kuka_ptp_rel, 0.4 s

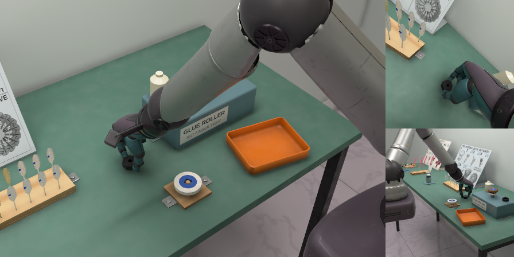R joints -53 50 -25 101 0 -1 33, 540 276 21, 0 0 -100, 99 15 0, 17, tips 16 24 124, 15 68 126, 6 45 63, -11 43 56, -22 41 51. Torso joints 630. Camera -166 581 791, 63 -41 -66, -51 -86 4

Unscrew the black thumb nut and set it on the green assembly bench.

GRIP(32.2)
SET_thumb({thumb_x 0.1, thumb_y -12.4, thumb_z 0.6})
SET_index({index_x 0.5, index_y 13.4, index_z 0.7})
SET_middle({middle_x 0.0, middle_y -1.6, middle_z 6.0})
SET_ring({ring_x 0.2, ring_y -1.7, ring_z 4.1})
SET_little({little_x 0.1, little_y -1.0, little_z 3.6})
